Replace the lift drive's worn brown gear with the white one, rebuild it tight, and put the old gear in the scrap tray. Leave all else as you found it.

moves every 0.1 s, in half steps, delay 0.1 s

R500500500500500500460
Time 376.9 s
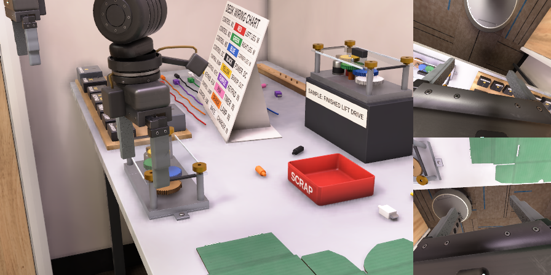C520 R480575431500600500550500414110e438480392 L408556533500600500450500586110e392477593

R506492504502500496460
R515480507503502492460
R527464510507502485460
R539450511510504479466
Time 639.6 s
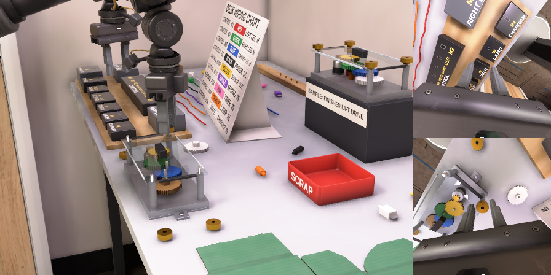C520 R478596532500600500544500590032e481504475 L441581601500600500421500439035e409491650

R500500498500612500500e498496502
R500498500500614500500e498494502
R498498500500612500500e500504500
R500500500500614500500e502504500
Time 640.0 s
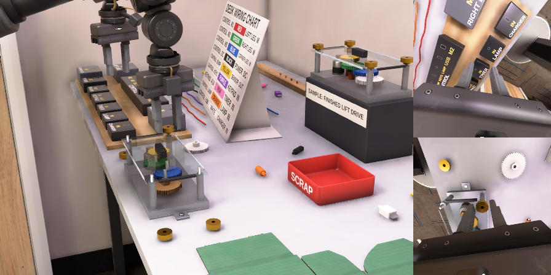C520 R478596532500600500592500540032e481504475 L441581601500600500421500439035e410491650

R500500500500612500500e498494502
R500500500500612500500e498496502
R498500500500602500500e502506498
R500500500500580500500e504510496
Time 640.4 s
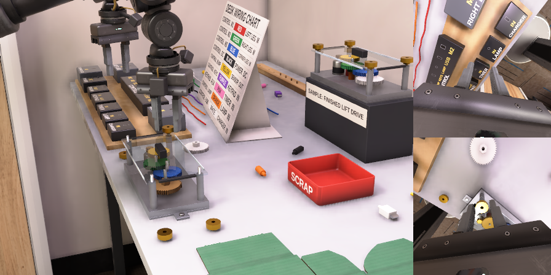C520 R478596532500600500593500463032e481504475 L441581601500600500421500439035e410491650

R500500500500550500500
R500500498500524500500
hold
hold
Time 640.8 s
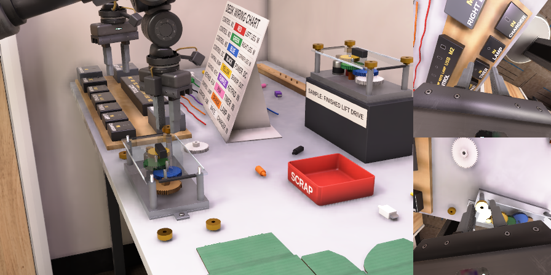C520 R478596532500600500577500436032e481505475 L441581601500600500421500439035e409491650

R500500500500498500496
hold
R500500500500500500496
R500500500500500500496
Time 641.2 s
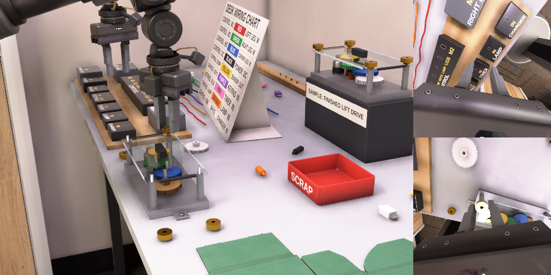C520 R478596532500600500577500436027e481505475 L441581601500600500421500439035e409491650

hold
R500500500500500500496
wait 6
R500502500
hold
hold
R500500500500478500500
R500498500500452500500
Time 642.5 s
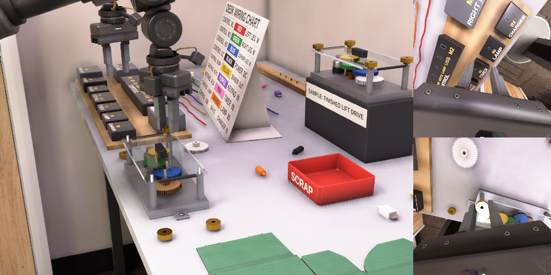C520 R478596532500600500578500437025e481505475 L441581601500600500421500439035e409491650

R500498500500422500500
R500498500500402500500e494480504
R500496500500390500500e492476507
R500496500500386500500e492480507
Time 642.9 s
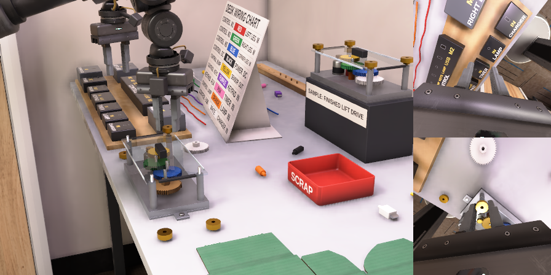C520 R478596532500600500598500481025e481503475 L441581601500600500421500439035e409491650

R500496500500386500500e492482505
R500496500500388500500e492482507
R498496500500388500500e492482507
R498496500500388500500e492482507
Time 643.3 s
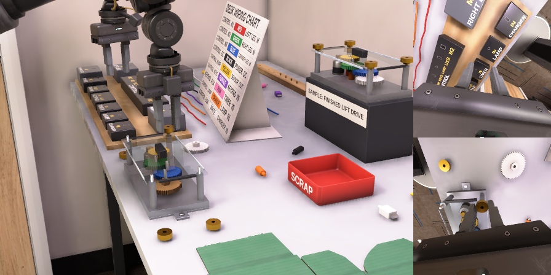C520 R479596532500600500582500558025e479500476 L441581601500600500421500439035e409491650

R498498498500386500500e492482507
R498498498500386500500e492482507
R498496498500388500500e490482507
R498496498500386500500e490482507
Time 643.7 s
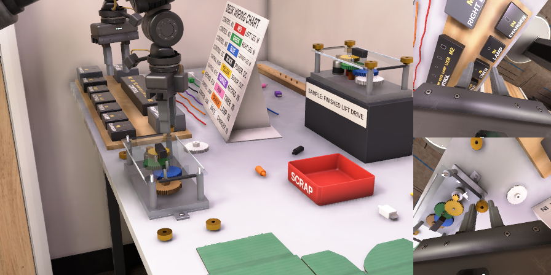C520 R479596532500600500505500600025e477495478 L441581601500600500421500439035e410491650

R498496498500386500500e490480507
R498496498500388500500e490480507
R498496496500388500500e490482507
R498496496500388500500e491482509
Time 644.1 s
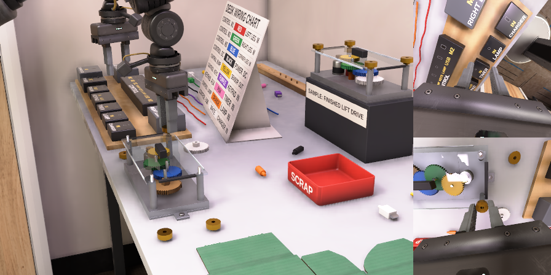C520 R479596532500600500439500579025e476493479 L441581601500600500421500439035e409491650

R498496498500386500500e496492502
R498496498500386500500e500502500
R500496498500388500500
R500496498500388500500
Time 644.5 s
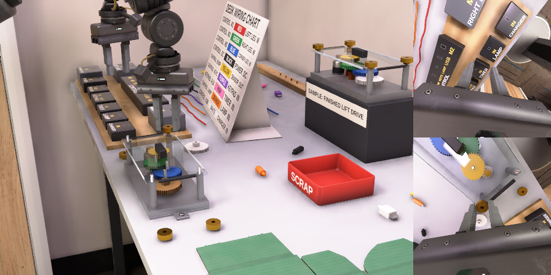C520 R479596532500600500401500511025e475491480 L441581601500600500421500439035e409491650

R500496498500386500500e500500500
R500496498500388498500
R500498498500388500500
R500500498500390500500e502504500
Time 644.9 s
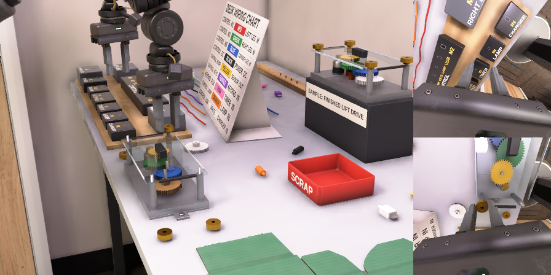C520 R478595532500600501423500436025e475490480 L441581601500600500421500439035e409491650

R500500498498408500500e504508498
R500500500500434500500
R500500498500464500500
hold
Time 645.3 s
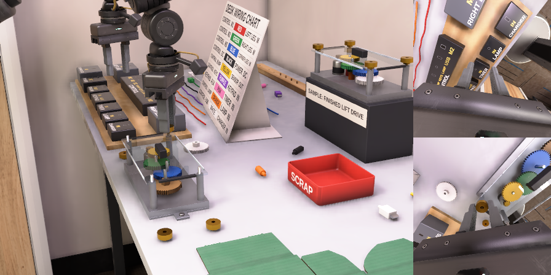C520 R478595532500600500480500402025e475490480 L441581601500600500421500439035e409491650

hold
hold
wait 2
R500496500
R500494498
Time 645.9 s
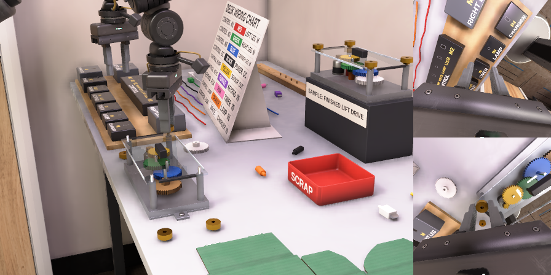C520 R478595532500600500483500401025e475490480 L441581601500600500421500439035e409491650

R500490498
R500490498
R500490500
R498492500
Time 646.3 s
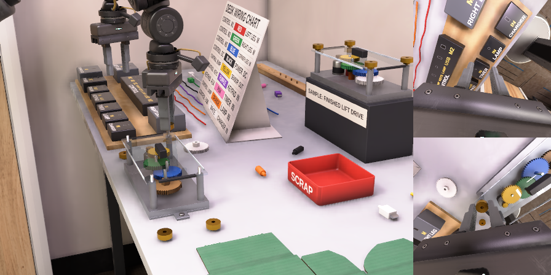C520 R478594532500600500483500402025e474489480 L441581601500600500421500439035e409491650

R500490500
R500490500
R500492500
hold
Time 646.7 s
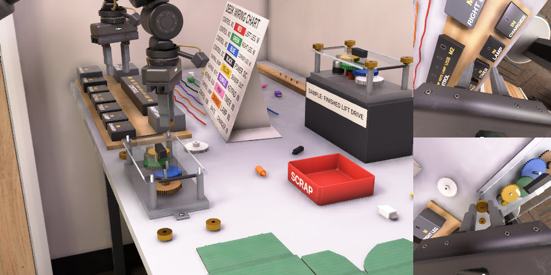C520 R478592532500600500483500402025e474488479 L441581601500600500421500439035e409491650

hold
hold
R498500504500506500500
R495500510500514500500
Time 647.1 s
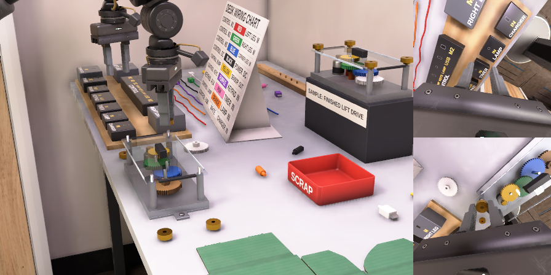C520 R478592532500600500482500402025e474488479 L441581601500600500421500439035e409491650

R491500519500524500500
R490500523500530500500
R488500525500532500500
R488500525500534500500
